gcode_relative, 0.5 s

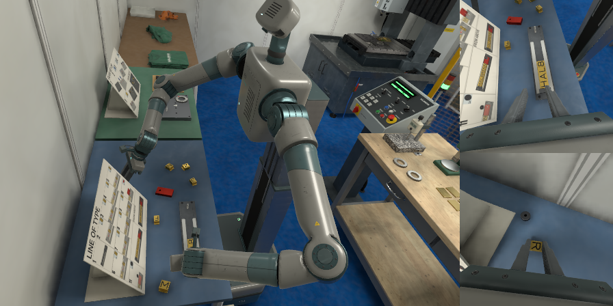R 636 -56 875, 49 9 -87, 18 -98 0, 29. L 393 410 940, -3 -50 -87, -100 5 0, 46. Camera 512 930 1910, -27 -72 -64, -96 24 14

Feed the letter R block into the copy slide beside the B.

T1 G91 G1 X-34.0 Y9.5 Z42.9 A0.3 B0.0 C9.5 S18.5
